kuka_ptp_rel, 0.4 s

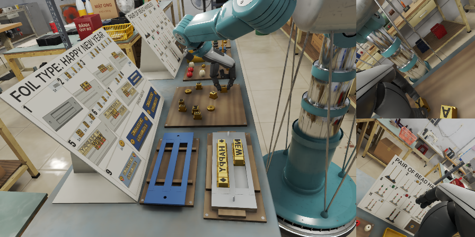R joints 41 8 -35 118 8 -114 38, 464 -89 320, 0 0 -100, 100 0 0, 96, tips 15 -12 123, 21 106 124, 4 106 125. L joints 35 18 -53 66 -112 99 56, 332 143 21, -1 0 -100, 94 35 -1, 5, tips 15 -33 124, 15 -62 125, 7 -44 66. Torso joints 426. Base. Camera 170 821 379, 38 -73 -56, -92 -38 -13

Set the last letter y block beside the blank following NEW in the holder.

L: PTP_REL {A1 0.09, A2 0.61, A3 0.25, A4 1.65, A5 0.44, A6 0.85, A7 0.98}
L: GRIP(0.0)
